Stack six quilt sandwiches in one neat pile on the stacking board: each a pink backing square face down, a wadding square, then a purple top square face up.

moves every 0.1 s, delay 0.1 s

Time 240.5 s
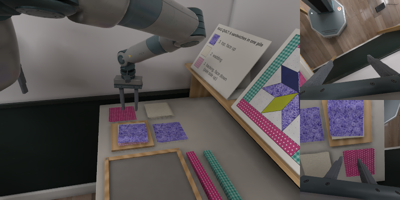C531 R476640460500600500400500503054e527530408 L349605442500600499401501516128e282568401

R491509512500487500500
R492509510500489500500
R495510507500492500500
R496510505501494500500
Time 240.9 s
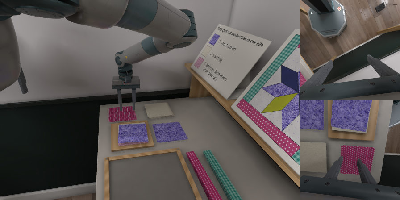C531 R473643464500600500401500489054e522532411 L349605442500600499401501516128e282568401

R498512503
R499514501
R500511500
R500507499
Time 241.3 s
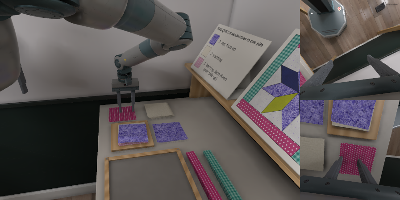C531 R472647466500600500401500485054e520535412 L349605442500600499401501516128e282568401

hold
hold
hold
hold
hold
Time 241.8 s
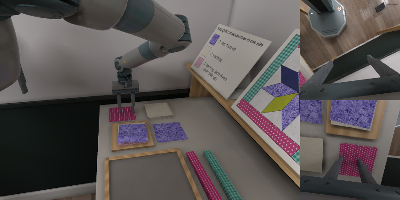C531 R472649466500600500401500485054e519535411 L349605442500600499401501516128e282568401

R499500500
R499500501
R498500501
R498500501
hold
R500500500
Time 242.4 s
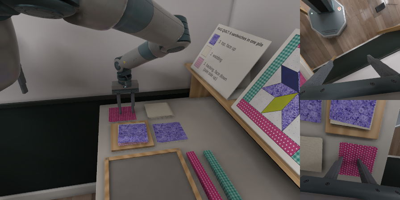C531 R471649466500600500401500485054e519536412 L349605442500600499401501516128e282568401

hold
R501500499
R500501499
hold
hold
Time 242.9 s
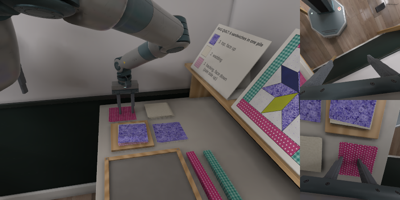C531 R471650466500600500401500485054e518536412 L349605442500600499401501516128e282568401

R500499499
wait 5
R500499499500500500492
hold
hold
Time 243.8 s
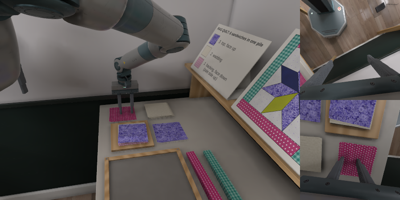C531 R471650466500600500401500485046e518536412 L349605442500600499401501516128e282568401

hold
R500500499500500500492
hold
R500500499500500500491
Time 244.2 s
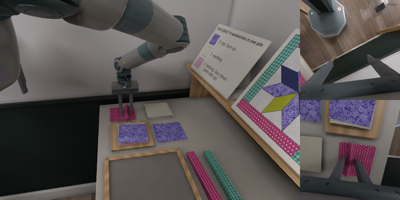C531 R471650466500600500401500485038e518536412 L349605442500600499401501516128e282568401

hold
R501499499500500500491
hold
R501499499500500500490
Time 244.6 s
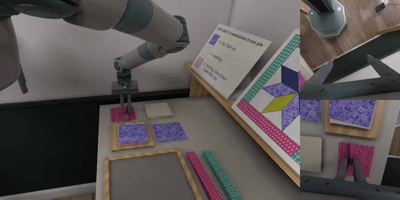C531 R471650466500600500401500485020e518536412 L349605442500600499401501516128e282568401

hold
R500499499500500500490
hold
hold
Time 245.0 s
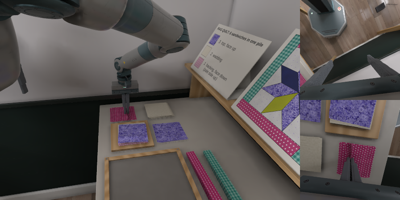C531 R471650466500600500401500485002e518536412 L349605442500600499401501516128e282568401

hold
R499490499
R499480499
R497469499
R495463498
R493458498500501500500
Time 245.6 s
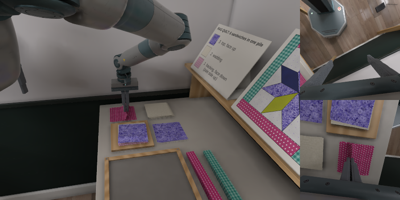C531 R471644466500600500401500485002e521532412 L349605442500600499401501516128e282568401

R492455498
R491455498
R490457498
R490462498
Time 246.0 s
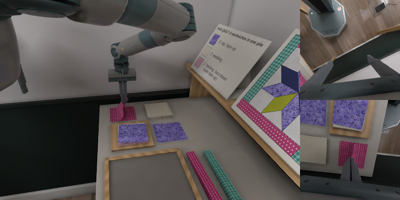C531 R468630466500600501401500486002e524524413 L349605442500600499401501516128e282568401

R490468497
R493478498
hold
hold
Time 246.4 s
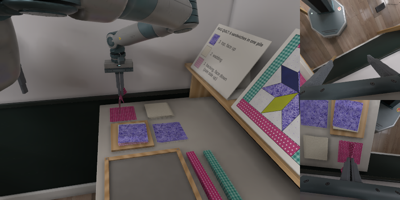C531 R465621466500600500401500486002e524520414 L349605442500600499401501516128e282568401

hold
hold
hold
R500499498
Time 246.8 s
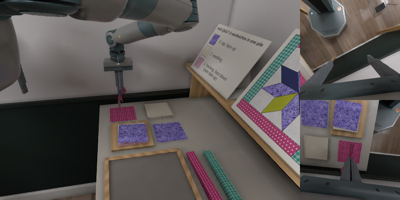C531 R465620466500600500401500486002e524520414 L349605442500600499401501516128e282568401

hold
hold
hold
hold
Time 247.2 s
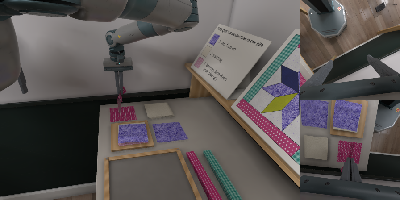C531 R465620466500600500401500486002e524520414 L349605442500600499401501516128e282568401

hold
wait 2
R508496492501500498500
R516494483501501496500
R524492474501502494500
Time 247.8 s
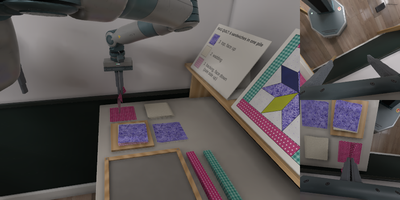C531 R467620464501600501401501486002e526519413 L349605442501600499401501516128e282568401

R529493467501503492500
R532493461501503491500
R535495457501502490500
R536496454501502490500
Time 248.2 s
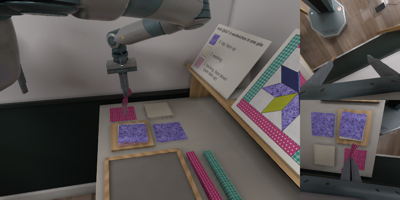C531 R477618453510599502401510489002e533516407 L349605442500600499401501516128e282568401

R535498451501501489500
R532501450501501489500
R530504451501500489500e515499484
R528506453500500490500
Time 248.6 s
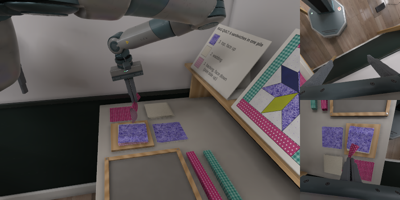C531 R487618438521598504403522490002e540516400 L350605442500600499401501516128e282568401

R525508456500500490500
R522508459500500491500
R518508464500500492500
R513506475
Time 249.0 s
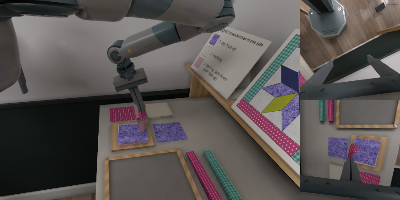C531 R495621426531595505405531490002e544517396 L349605442500600499401501516128e282568401

R507503486
hold
hold
hold
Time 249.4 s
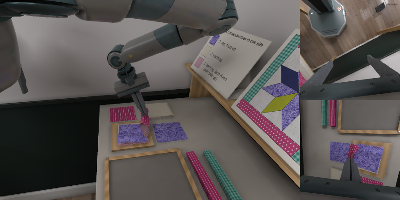C531 R497622422533594504406533490002e545518395 L350605442500600499401501516128e282568401

hold
hold
hold
hold
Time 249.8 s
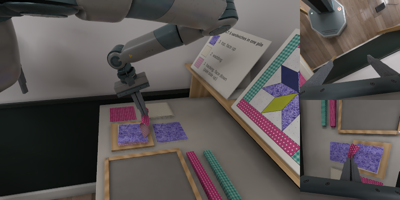C531 R497622422533594504406533490002e545518395 L350605442500600499401501516128e282568401

hold
R502499499500500504500
R504499500500500508500
R506499500499500513500
R508500500499500516500
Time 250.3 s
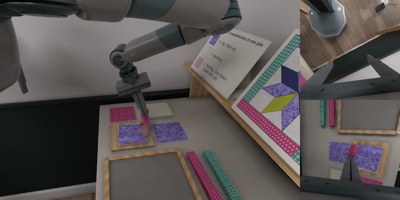C531 R497622422527596504404527490002e548517391 L349605442500600499401501516128e282568401

R509500500498500518500
R509499501499500518500
R508499501499500517500
R507499501500500515500
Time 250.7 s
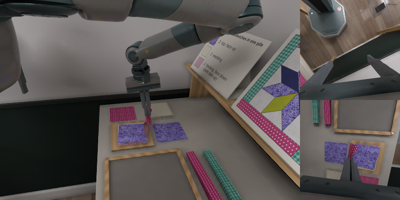C531 R500622423508600502401508489002e555513379 L350604442500600499401501516128e282568401

hold
R502499500500500506500
hold
hold
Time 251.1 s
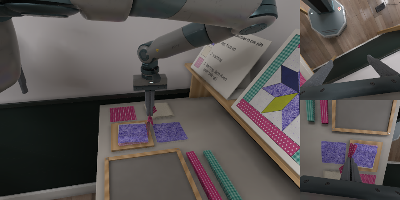C531 R501622423499600501401499489002e558513374 L350604442500600499401501516128e282568401

hold
hold
hold
hold
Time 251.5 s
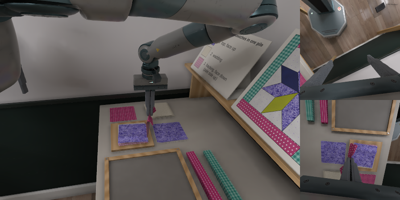C531 R501622423499600501401499489002e558513374 L350605442500600499401501516128e282568401

R499499498
hold
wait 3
R498501498499498500500
R497502498499495500500
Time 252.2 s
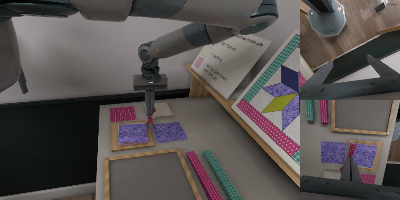C531 R501622423499600501401499489002e558513374 L350605442500600499401501516128e282568401

R495503497499492500500
R494503497500490500500
R495505497500490500500
R494507497500491500500
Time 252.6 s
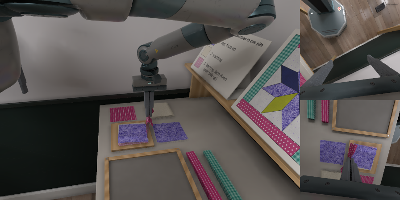C531 R500623422499600500402499481002e557513376 L350605442500600499401501516128e282568401

R491510498500495500500
R486511498501499499500
R483515498501502497500
R480519498502504494500e482516526
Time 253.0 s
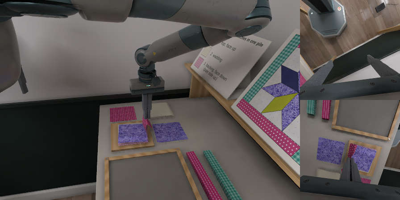C531 R497626422500600500403500476002e555516379 L350604442500600499401500516128e282568401

R477522498502506490500
R474524498503507487500
R472524498503507485500
R471523497503507485500
